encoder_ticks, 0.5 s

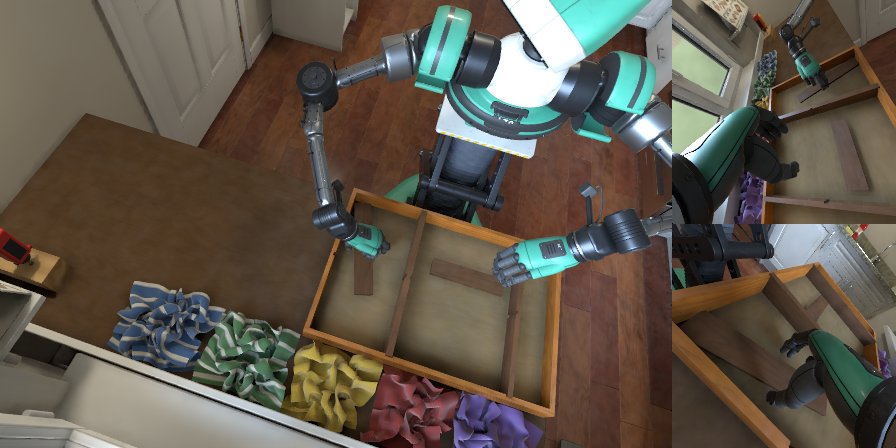R joints 68 61 -74 91 113 -72 -88, 452 -237 760, 0 0 -100, -28 96 1, 65, tips 15 7 125, 23 87 126, 6 87 125, -10 40 66, -21 39 60. L joints 94 51 -73 107 99 -67 -15, 495 81 983, 0 0 -100, -34 94 0, 49, tips 15 -15 124, 21 -79 125, 4 -79 125, -12 -80 122, -28 -82 109. Torso joints 201. Base. Camera 943 -235 1764, -47 -8 -88, -30 95 7
2819,2746,1206,3084,3332,1224,1052,65,15,7,125,23,87,126,6,87,125,-10,40,66,-21,39,60,3120,2628,1223,3264,3180,1282,1873,49,15,-15,124,21,-79,125,4,-79,125,-12,-80,122,-28,-82,109,201,0,0,2048

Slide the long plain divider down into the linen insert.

2813,2745,1204,3082,3330,1230,1047,66,15,6,125,23,87,126,6,87,126,-10,40,66,-21,39,60,3120,2628,1223,3264,3180,1282,1873,49,15,-14,124,21,-79,125,4,-80,125,-12,-80,122,-28,-83,109,201,0,0,2048
